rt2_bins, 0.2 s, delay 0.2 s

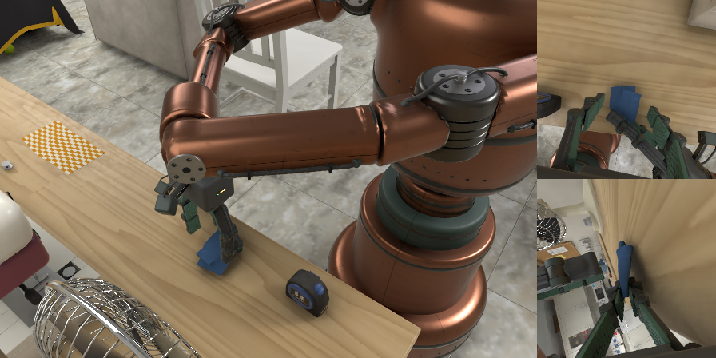R 597 -205 777, 41 86 -29, -12 -26 -96, 10. L 639 -217 824, -1 0 -100, -11 -99 0, 82. Camera 971 173 1466, -56 -43 -71, -61 80 -1

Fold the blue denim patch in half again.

0 128 128 128 128 128 128 228 128 128 116 128 128 129 99
